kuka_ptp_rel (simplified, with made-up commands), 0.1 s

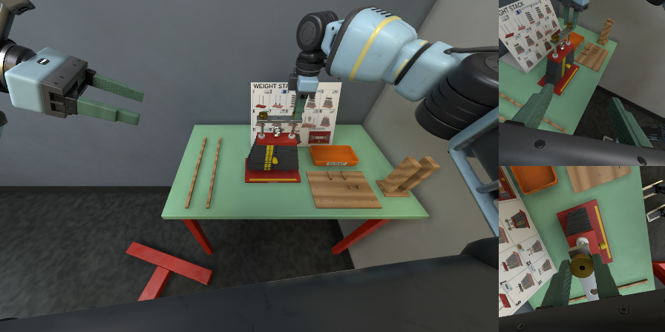R joints 124 24 -94 57 98 -96 -45, 638 -224 295, 0 0 -100, -98 22 0, 28. L joints 83 42 -21 108 -76 88 -19, 482 166 432, 17 -82 -54, -98 -20 -1, 74. Torso joints 438. Base. Head -7 49. Camera 174 -10 587, 66 -8 -75, -12 -99 0

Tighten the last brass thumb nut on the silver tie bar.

R: PTP_REL {A1 0.20, A2 -0.16, A3 -0.97, A4 -0.28, A5 0.68, A6 0.48, A7 11.67}
R: GRIP(0.0)
L: PTP_REL {A1 -0.24, A2 0.01, A3 -0.04, A4 -0.03, A5 -0.06, A6 -0.07, A7 -0.13}
SET_torso({t1 0.8})
